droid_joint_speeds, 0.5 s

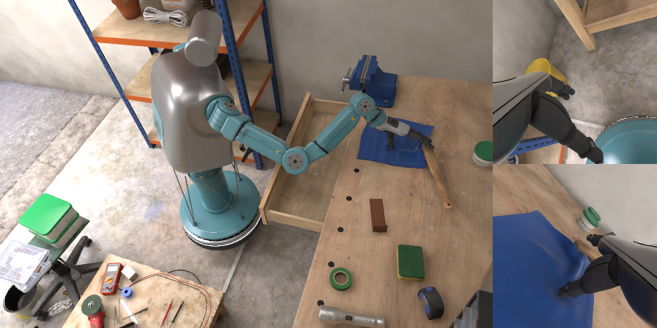R joints 68 54 -16 83 24 -92 38, 622 -578 901, 7 -13 -99, 69 -71 14, 96, tips 15 27 128, 27 144 96, 5 153 102. L joints 21 6 -79 105 -16 -96 77, 244 -47 536, -29 0 -96, -96 0 29, 96, tips 15 12 123, 21 -106 124, 4 -106 125. Torso joints 138. Camera -52 -1260 1960, 13 64 -76, 90 -39 -17

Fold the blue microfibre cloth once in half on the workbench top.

[-0.04, 0.00, 0.00, 0.00, -0.01, 0.03, 0.02, 0.00, 0.000, 0.000, -0.001, 0.000, -0.005, 0.005, 0.000, 0.000, 0.000, 0.00, 0.00, 0.00, 0.00, 0.00, 0.00, 0.00, 0.00, 0.000, 0.000, 0.000, 0.000, 0.000, 0.000, 0.000, 0.000, 0.000, -0.001]
